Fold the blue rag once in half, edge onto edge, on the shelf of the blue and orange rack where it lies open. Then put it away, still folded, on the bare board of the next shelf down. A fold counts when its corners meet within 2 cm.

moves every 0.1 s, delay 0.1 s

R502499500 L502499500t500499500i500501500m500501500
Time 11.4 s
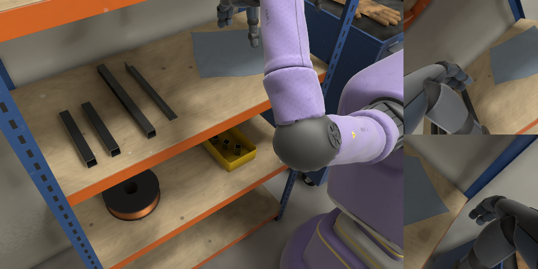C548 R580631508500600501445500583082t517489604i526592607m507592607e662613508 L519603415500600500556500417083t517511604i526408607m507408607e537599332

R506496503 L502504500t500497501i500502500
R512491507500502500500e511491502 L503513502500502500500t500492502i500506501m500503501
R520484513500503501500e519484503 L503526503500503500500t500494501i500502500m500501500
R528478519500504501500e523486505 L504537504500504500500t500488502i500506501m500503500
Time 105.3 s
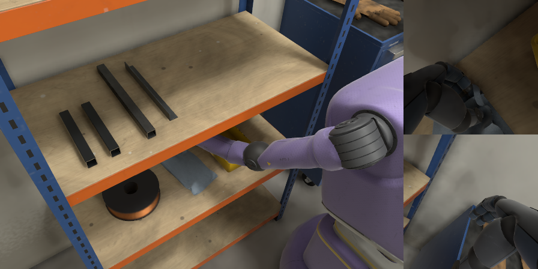C548 R608623529500600500457500591082t517489604i526592607m507592607e684616517 L471769474501600500569499427019t517476605i526442606m507442606e542706412

L499501501t500509500i500492501
L499501501
L500501501t500501500i500494501
L500501500t500498500
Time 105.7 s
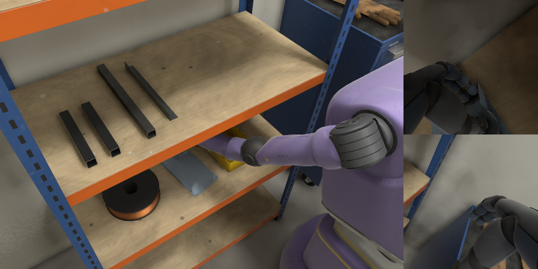C548 R608624529500600500457500591082t517489604i526592607m507592607e684616517 L470769476501600500569499428038t517488606i526435606m507435606e540703414

hold
L502501498
Li500495501
hold
L503499498
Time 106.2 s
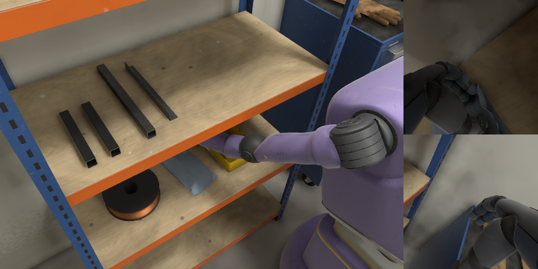C548 R608624529500600500457500591082t517489604i526592607m507592607e684616517 L469769476501600500569499428037t517487606i526434606m507434606e539701415

L503493498
L502487498
L500482498i500499500
L499481499501499501500i500501500
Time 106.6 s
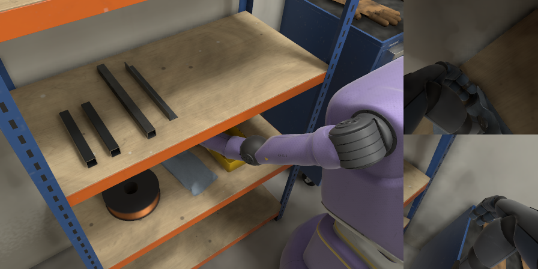C548 R608624529500600500457500591082t517489604i526592607m507592607e684616517 L470767476501600499569498427039t517486606i526432607m507432607e540703414

L495482502503496503500
L492485504505494505500i500501500
L490488505505493506500
L492491504504494505500
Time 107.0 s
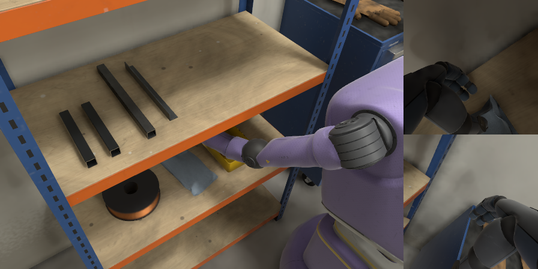C548 R608623528500600500457500591082t517489604i526592607m507592607e684616517 L467760477497600503572504431038t517486606i526433607m507433607e541705413

L497494502503497503500
hold
hold
L506496491501502501500
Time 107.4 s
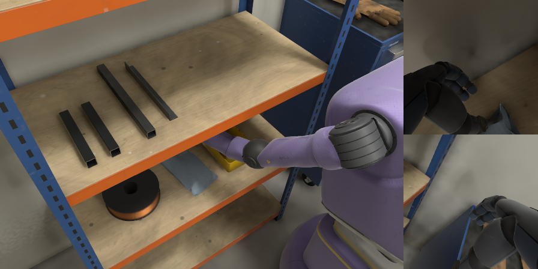C548 R608623529500600500457500591082t517489604i526592607m507592607e684616517 L465758479492599507576511435037t517486606i526433607m507433607e542705413

L511493482503504503500
L516491474505506505500
L520488469506508505500e523529465
L523488464506508505500e524527460
